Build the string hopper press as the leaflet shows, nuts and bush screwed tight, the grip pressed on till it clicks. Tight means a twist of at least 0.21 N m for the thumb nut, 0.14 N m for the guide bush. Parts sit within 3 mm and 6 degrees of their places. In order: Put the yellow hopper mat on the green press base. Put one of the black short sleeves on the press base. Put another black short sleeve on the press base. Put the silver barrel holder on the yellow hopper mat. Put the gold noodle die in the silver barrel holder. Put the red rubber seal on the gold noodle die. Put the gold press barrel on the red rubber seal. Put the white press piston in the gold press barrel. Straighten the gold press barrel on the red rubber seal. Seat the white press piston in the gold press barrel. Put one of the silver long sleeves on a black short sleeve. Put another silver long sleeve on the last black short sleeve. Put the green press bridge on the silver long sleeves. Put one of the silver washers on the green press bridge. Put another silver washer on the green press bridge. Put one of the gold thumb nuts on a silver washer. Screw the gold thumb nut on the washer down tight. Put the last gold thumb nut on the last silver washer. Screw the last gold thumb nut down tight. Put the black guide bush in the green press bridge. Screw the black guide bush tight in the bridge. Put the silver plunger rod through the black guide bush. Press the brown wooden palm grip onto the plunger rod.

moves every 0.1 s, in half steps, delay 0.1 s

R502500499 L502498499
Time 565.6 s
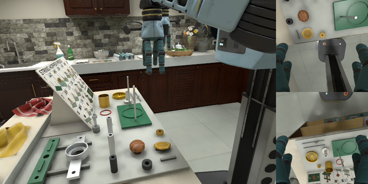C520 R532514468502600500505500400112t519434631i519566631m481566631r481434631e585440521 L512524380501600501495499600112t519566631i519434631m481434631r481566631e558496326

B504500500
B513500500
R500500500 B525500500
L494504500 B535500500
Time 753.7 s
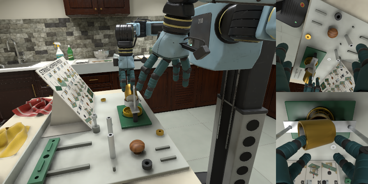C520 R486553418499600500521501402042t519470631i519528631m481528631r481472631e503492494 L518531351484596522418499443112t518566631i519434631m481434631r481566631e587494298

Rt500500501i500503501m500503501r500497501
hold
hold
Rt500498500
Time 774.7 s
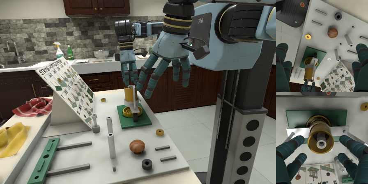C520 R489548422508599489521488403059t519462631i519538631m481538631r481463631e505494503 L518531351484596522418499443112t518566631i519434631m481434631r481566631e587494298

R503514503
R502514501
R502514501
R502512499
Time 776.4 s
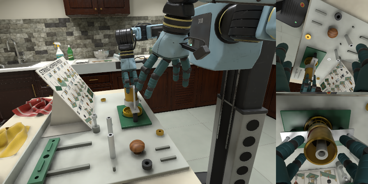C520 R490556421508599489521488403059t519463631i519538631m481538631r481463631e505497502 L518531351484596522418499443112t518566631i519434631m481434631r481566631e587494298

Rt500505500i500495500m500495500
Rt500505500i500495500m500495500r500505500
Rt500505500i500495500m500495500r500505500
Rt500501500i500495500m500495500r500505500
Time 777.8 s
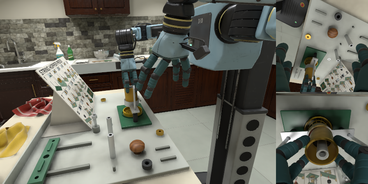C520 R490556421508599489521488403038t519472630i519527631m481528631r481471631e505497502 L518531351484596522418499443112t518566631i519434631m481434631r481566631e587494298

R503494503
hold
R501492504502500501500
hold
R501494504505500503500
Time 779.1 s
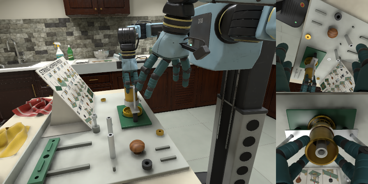C520 R490556420503600501521500402038t519472630i519527631m481528631r481471631e503495496 L518531351484596522418499443112t518566631i519434631m481434631r481566631e587494298

R502496501
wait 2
R503498503
R502500501
R502502501
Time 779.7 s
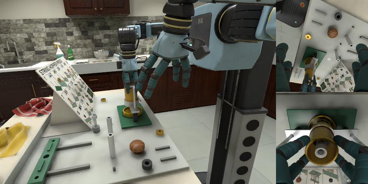C520 R490556420502600501521501402038t519472630i519527631m481528631r481471631e503494496 L518531351484596522418499443112t518566631i519434631m481434631r481566631e587494298

R502502501
hold
R503500503
R503502503
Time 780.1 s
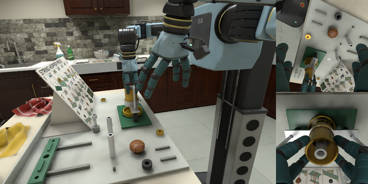C520 R490556420502600501521501402038t519472630i519527631m481528631r481471631e503495495 L518531351484596522418499443112t518566631i519434631m481434631r481566631e587494298

hold
R502502501i501476491m501475491r501525492
R501502502
R501504502
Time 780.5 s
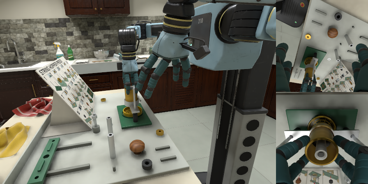C520 R490557420502600501521501402038t519472630i519527631m481528631r481471631e503495496 L518531351484596522418499443112t518566631i519434631m481434631r481566631e587494298

hold
R502504501
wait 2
R502502501t500508499i500488497m500487497r500513497
R501500502t500501500i500501500m500501500r500501500
R501498502t500498500i500502500m500502500r500498500
R502494501t500496500i500504500m500504500r500496500
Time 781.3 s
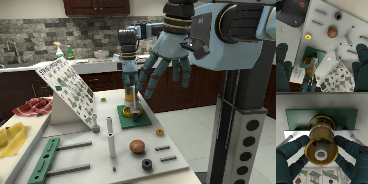C520 R490557420502600501521501402041t519471631i519528631m481529630r481470631e503495496 L518531351484596522418499443112t518566631i519434631m481434631r481566631e587494298

R502486501t500491500i500509500m500509500r500492500
R502478501t499490500i500511500m500509500r500491500
R501470502t499494500i500507500m500506500r500495500
R499466502t499505500i500496500m500495500r500505500
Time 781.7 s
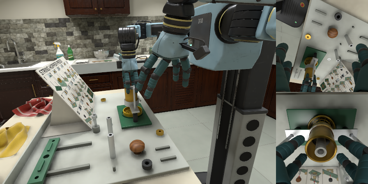C520 R490555420502600501521501402059t519462631i519537631m481537631r481462631e503494495 L518531351484596522418499443112t518566631i519434631m481434631r481566631e587494298

R490466501t500505500i500495500m500495500r500505500
R481472499t500510500i500490500m500490500r500510500
R479482498t500511500i500489500m500489500r500512500
R481492499t500504500i500494500m500495500r500506500
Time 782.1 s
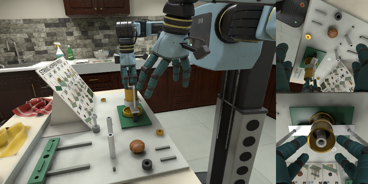C520 R488549419502600501521501402045t518469631i519531631m481530631r481468631e503492495 L518531351484596522418499443112t518566631i519434631m481434631r481566631e587494298

R487498499t500503500i500497500m500497500r500503500
Rt500504500i500496500m500496500r500505500
hold
R501500502t500504500i500496500m500496500r500505500
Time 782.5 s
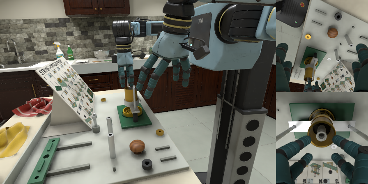C520 R485549419502600501521501402033t518476631i519525631m481524631r481475631e503492494 L518531351484596522418499443112t518566631i519434631m481434631r481566631e587494298

Rt500504500i500496500m500496500r500505500
Rt500504500i500496500m500496500
Rt500505499i500492498m500493498r500508498
Rt500502500i500498500m500498500r500501500
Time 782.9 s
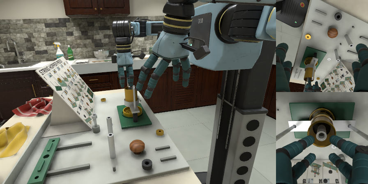C520 R485549419502600501521501402023t518481631i519520631m481520631r481481631e503492494 L518531351484596522418499443112t518566631i519434631m481434631r481566631e587494298

Rt500505499i500492498m500492498r500509498
Rt500499501i500502501m500502501r500499501
R503500503i500502501m500502501r500498501
R503504503
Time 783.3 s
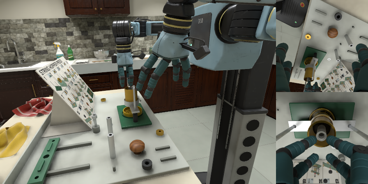C520 R485549419502600501521501402018t518482631i519517630m481517630r481484631e503492494 L518531351484596522418499443112t518566631i519434631m481434631r481566631e587494298

R503506503
R503510503r500498500
R502510501
R502510501
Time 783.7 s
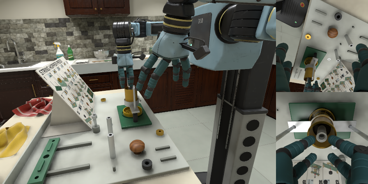C520 R485551419502600501521501402021t518481631i519518631m481518631r481482631e503492494 L518531351484596522418499443112t518566631i519434631m481434631r481566631e587494298

R502508501t500503499i500497499m500497499r500504499
R503506503t500506498i500492497m500492497r500509497
R503504503t500502499i500498499m500498499r500503499
Rt500504499i500494499m500495499r500505499
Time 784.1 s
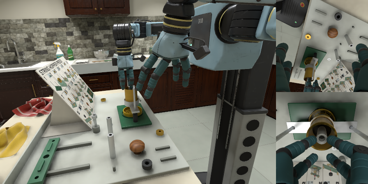C520 R485552419502600501521501402015t518484630i519515630m481514629r481486630e503493494 L518531351484596522418499443112t518566631i519434631m481434631r481566631e587494298

Rm500496499r500503499
R501502502i500494499r500504499
Rt500504499i500494498m500497499r500503499
R501500502
hold
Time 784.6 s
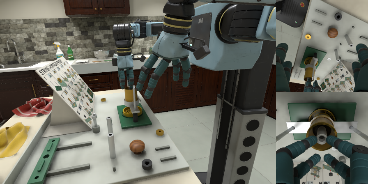C520 R485552419503600501521501402014t518485630i519515630m481510628r481491628e503493494 L518531351484596522418499443112t518566631i519434631m481434631r481566631e587494298

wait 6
R502500501
hold
hold
hold
hold
R503498503
R503496503
R503492503
R502490501t500504499i500494498m500499500r500501500
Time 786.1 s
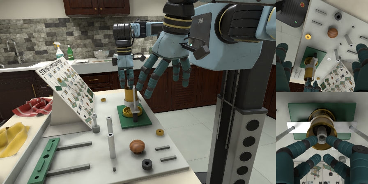C520 R486551419502600501521501402009t518487630i519512629m481510628r481491628e503493494 L518531351484596522418499443112t518566631i519434631m481434631r481566631e587494298

R502488501i500495499m500498500r500502500
R502486501t500503499i500496499m500497499r500503499
R502486501t500497502i500505503m500505503r500495503
R502502501t500500502i500501503m500502503r500499503
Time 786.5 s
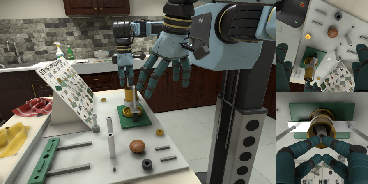C520 R486550419502600501521501402002t518490629i519508628m481508628r481492628e503492494 L518531351484596522418499443112t518566631i519434631m481434631r481566631e587494298

Rt500501502m500501503
Rt500504501i500497501m500498501r500503501
Rt500505500i500496500m500496500r500505500
Rt500505500i500495500m500495500r500505500
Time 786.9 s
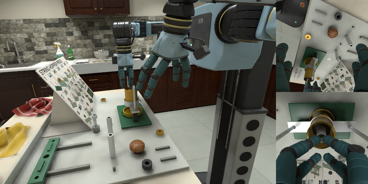C520 R486550419502600501521501402002t518491631i519509631m481510631r481492631e503492494 L518531351484596522418499443112t518566631i519434631m481434631r481566631e587494298

Rt500502500i500498500m500498500r500501500
R502498506t500489500i500511500m500510500r500488500
R500496508
R500496508498500501500
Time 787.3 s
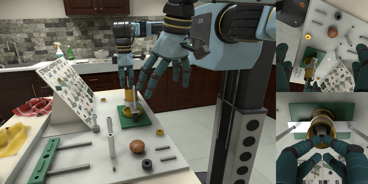C520 R486550419502600501521501402007t518488631i519511631m481511631r481489632e503492494 L518531351484596522418499443112t518566631i519434631m481434631r481566631e587494298

hold
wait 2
R502500501
R502502501
R502506501
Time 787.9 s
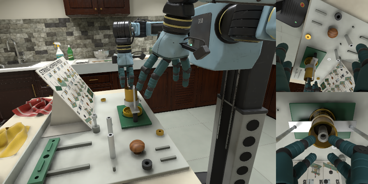C520 R485550420502600501521500402020t518482631i519518631m481518631r481482631e503492495 L518531351484596522418499443112t518566631i519434631m481434631r481566631e587494298

R503510503
R501512504
R501510504
R501508502
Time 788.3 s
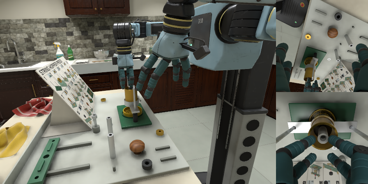C520 R485551420502600501521500402020t518482631i519518631m481518631r481482631e503493495 L518531351484596522418499443112t518566631i519434631m481434631r481566631e587494298

R502506501
R502506501
hold
R501506502
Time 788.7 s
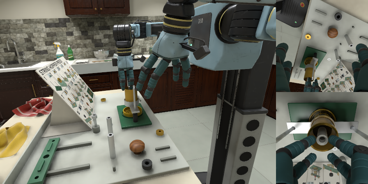C520 R485553420502600501521500402020t518482631i519518631m481518631r481482631e503494495 L518531351484596522418499443112t518566631i519434631m481434631r481566631e587494298

hold
R501504504
R501504504t500498500
hold
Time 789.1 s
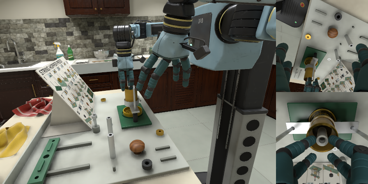C520 R485553420502600501521500402018t518483631i519518631m481518631r481482631e503494495 L518531351484596522418499443112t518566631i519434631m481434631r481566631e587494298

hold
Rt500497501m500499500r500502500
Rt500498501m500495500r500506500
hold
Rm500495500r500506500
Rm500495500r500506500
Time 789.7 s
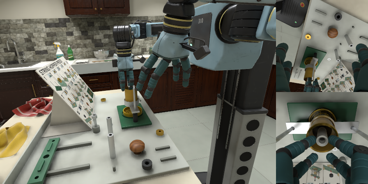C520 R485553420502600501521500402018t518483631i519518631m481515631r481486631e503494495 L518531351484596522418499443112t518566631i519434631m481434631r481566631e587494298

Rm500495500r500506500
Rm500495500r500506500
Rm500495500r500505500
Rm500495500
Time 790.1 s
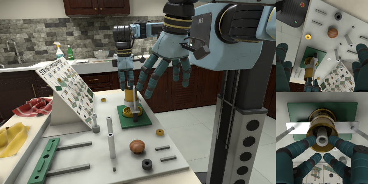C520 R485554420502600501521500402018t518483631i519518631m481509631r481492631e503494495 L518531351484596522418499443112t518566631i519434631m481434631r481566631e587494298

Rt500502499i500495498m500495497r500505497
Rt500506498i500489496m500490495r500511494
Rt500509497i500485495m500487493r500514492
hold
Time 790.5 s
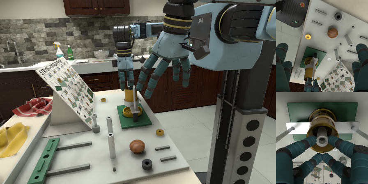C520 R485554420502600501521500402015t518485630i519516630m481506631r481495630e503494495 L518531351484596522418499443112t518566631i519434631m481434631r481566631e587494298

Rr500513493
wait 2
R502498501
R502496501
R502492501
R502488501
R502486501
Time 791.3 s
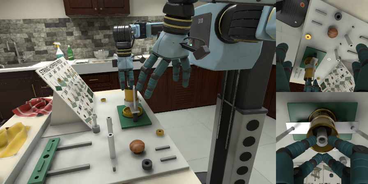C520 R485553420502600501521500402015t518485630i519516631m481506631r481495630e503494495 L518531351484596522418499443112t518566631i519434631m481434631r481566631e587494298

R502484501
R501482502
R501482504
R501484504
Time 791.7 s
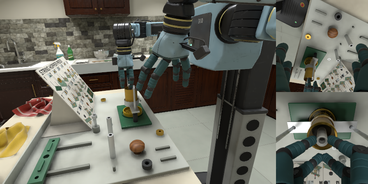C520 R485551420502600501521500402015t518485630i519516631m481506631r481495630e503493495 L518531351484596522418499443112t518566631i519434631m481434631r481566631e587494298

R503486503
hold
hold
hold
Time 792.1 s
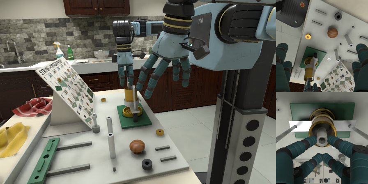C520 R485549420502600501521500402015t518485630i519516631m481506631r481495630e503492495 L518531351484596522418499443112t518566631i519434631m481434631r481566631e587494298

hold
R501502502
R502506501
R502508501
R504510501
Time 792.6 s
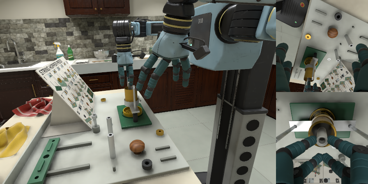C520 R485549420502600501521500402015t518485630i519516631m481506631r481495630e503492495 L518531351484596522418499443112t518566631i519434631m481434631r481566631e587494298

R504508501
R502508501
R502504501
Rt500506498i500490496m500490495r500510495
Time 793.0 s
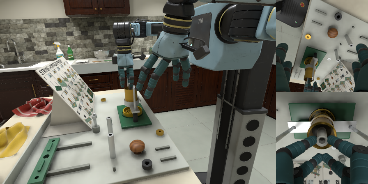C520 R485551419502600501521500402015t518485630i519516631m481506631r481495630e503493495 L518531351484596522418499443112t518566631i519434631m481434631r481566631e587494298

R502500501t500502500i500497499m500497499r500503499
Rt500499500i500501500m500501500r500499500
Rt500497500i500503500m500503500r500497500
Rt500495500i500505500m500505500r500495500
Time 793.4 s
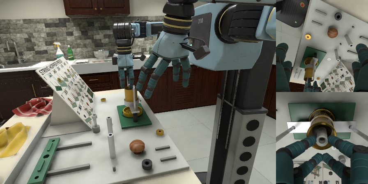C520 R486551419502600501521500402017t518484631i519517631m481507631r481494631e503493495 L518531351484596522418499443112t518566631i519434631m481434631r481566631e587494298

Rt500494500i500506500m500511500r500488500
Rt500497500i500502500r500488500
Rt500501500i500499500m500508500
hold
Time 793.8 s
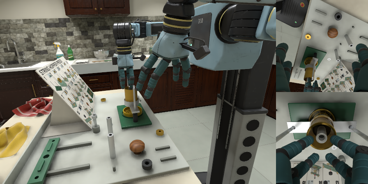C520 R486551419502600501521500402027t518478630i519522631m481517631r481483631e503493495 L518531351484596522418499443112t518566631i519434631m481434631r481566631e587494298

hold
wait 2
R501496502
R501490502
R501482502
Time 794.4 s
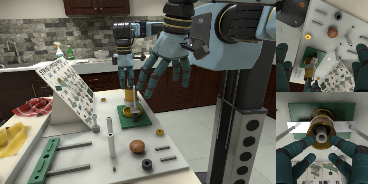C520 R485551419502600501521500402023t518480630i519520631m481520631r481480631e503493495 L518531351484596522418499443112t518566631i519434631m481434631r481566631e587494298

R501474504
R501466504
R501460504
R501460504
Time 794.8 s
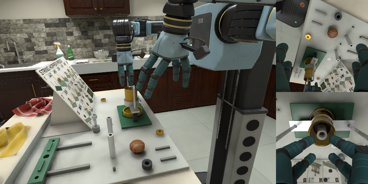C520 R485547419502600501521500402023t518480630i519520631m481520631r481480631e503491495 L518531351484596522418499443112t518566631i519434631m481434631r481566631e587494298

R503464503
hold
R502488501
hold
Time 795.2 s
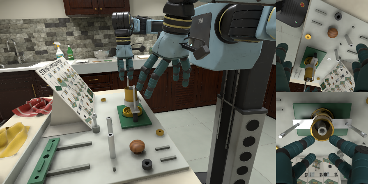C520 R485541420502600500521500402023t518480630i519520631m481520631r481480631e503489495 L518531351484596522418499443112t518566631i519434631m481434631r481566631e587494298

hold
hold
R502490508 L499502502498508501500t500497501i500504502m500504502r500495502
R502480514 L493504504498516501500t500493502i500510503m500510503r500490503
R501468525 L485506504496526501500t500498501i500502501m500502501r500497501
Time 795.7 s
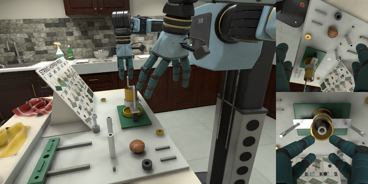C520 R485541420502600501521500402023t518480630i519520631m481520631r481480631e503488495 L518531351484596522417499444112t518566632i519435632m481435632r481565631e587494298

R499462532 L478508504495534504500t500496501i500506502m500506502r500494502
R501464539500494500500 L476512503493540504500t500499498i500499498m500499498r500501498
R502470543499488502500 L476512503493542504500t500499498r500500498
R503480549497482503500 L478512504492544502500t500499498
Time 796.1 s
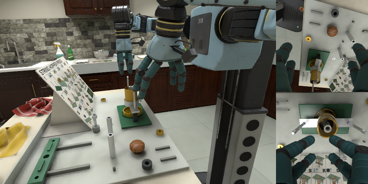C520 R485535424502600500522500402023t518480630i519520631m481520631r481480631e504486499 L514533351487597522409497460103t518560633i519441634m481441634r481559633e582493297

R506488552497478505500 L478512504493542504500t500496500i500501499m500501499r500498499
R507494556497476505500 L477512507493544504500t500496500i500503499m500503499r500497499
R508496558497476505500t500497500i500502500m500502500r500498500 L474512505495542504500t500495500r500496499
R510498557497476503500 L474510505495542504500i500504500m500503500r500496500
